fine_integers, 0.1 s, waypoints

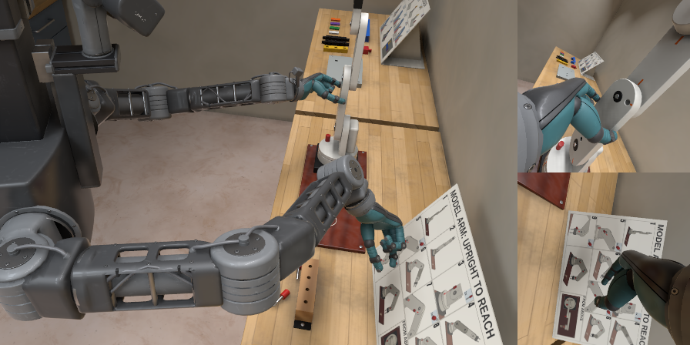R 690 -136 181, 6 -70 -71, 89 37 -28, 15, tips 15 26 124, 15 68 125, 6 43 74, -10 40 66. L 752 424 269, 89 -30 -35, -34 -94 -5, 43, tips 17 -11 125, 13 -95 126, 6 -43 68, -10 -40 60. Base. Camera 281 -771 978, 15 77 -63, 99 -17 3
69037,-13562,18064,13018,21993,-8492,1512,1480,2554,12441,1493,6830,12529,634,4303,7416,-1009,4023,6558,75219,42444,26905,24173,-4738,16916,4288,1714,-1134,12450,1327,-9494,12632,634,-4349,6810,-997,-4046,6043,0,0,0

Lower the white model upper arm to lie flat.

69063,-13625,18015,12968,21914,-8450,1543,1482,2470,12443,1478,6792,12525,627,4320,7444,-1011,4022,6567,74023,39315,26267,25155,-7634,18558,2788,1501,-3900,11950,1665,-6571,12781,635,-4353,6369,-998,-4099,5775,0,3,2
